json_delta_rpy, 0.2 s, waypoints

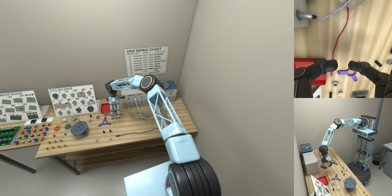R 868 225 107, -11 7 -99, -99 11 12, 22, tips 0 -24 158, 30 125 157, 0 22 160, -30 124 157. Base. Camera 17 178 1075, 67 -22 -71, -31 -95 0

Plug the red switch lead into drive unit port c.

{"arm": {"position": {"x": 21.6, "y": 14.5, "z": -39.2}, "rotation": {"roll": -0.1, "pitch": -0.8, "yaw": 0.2}, "thumb": {"thumb_x": 0.0, "thumb_y": -0.3, "thumb_z": 0.1}, "index": {"index_x": 0.0, "index_y": 0.7, "index_z": -0.7}, "middle": {"middle_x": 0.0, "middle_y": 0.6, "middle_z": 0.1}, "ring": {"ring_x": 0.0, "ring_y": -0.6, "ring_z": 0.4}}}
